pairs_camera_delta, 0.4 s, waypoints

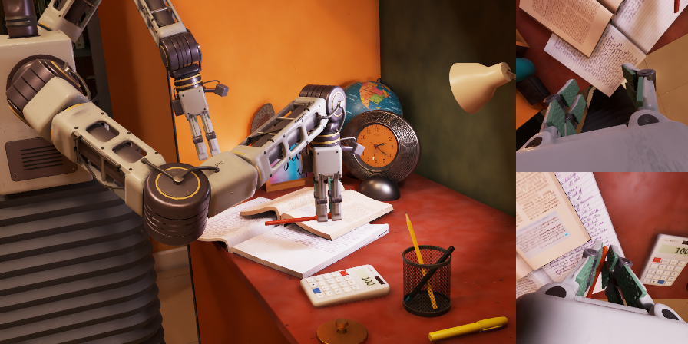R 148 82 1329, 9 95 29, 5 29 -96, 11. L -118 -56 1486, 26 93 26, 13 24 -96, 73. Camera 1318, -8 -95 -29

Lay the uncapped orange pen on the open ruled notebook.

R: position x=-19 y=+21 z=-7 rotation rx=+0.8 ry=+10.9 rz=+3.8 grip=-11 | L: position x=+23 y=+47 z=-43 rotation rx=+0.6 ry=+10.7 rz=-4.7 grip=-13
